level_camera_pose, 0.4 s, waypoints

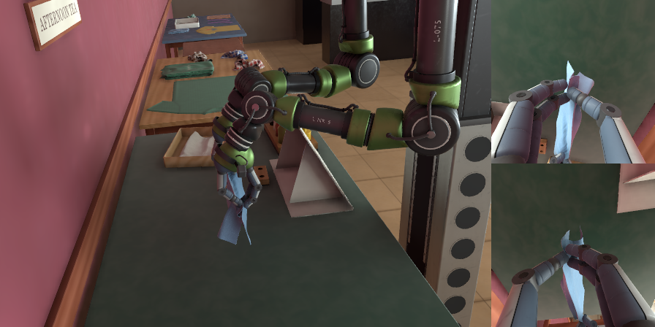R -71 542 1129, 2 100 0, 100 -2 7, 0, tips 0 -14 144, 12 -2 144, -12 -3 145. L -55 541 943, 2 100 0, -99 2 -16, 0, tips 0 0 143, 12 -16 144, -12 -10 146. Base. Camera 743, -3 42 90, 100 7 0
R482635532502600500600498507000t500500500i500500500m500500500 L486635486502600500401502484000t500500500i500500500m500500500 B500500500

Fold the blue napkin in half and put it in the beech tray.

R483635532501600500600499507000t500514494i500491495m500489494 L487635485501600500401501484000t500486492i500504499m500517493 B513489501
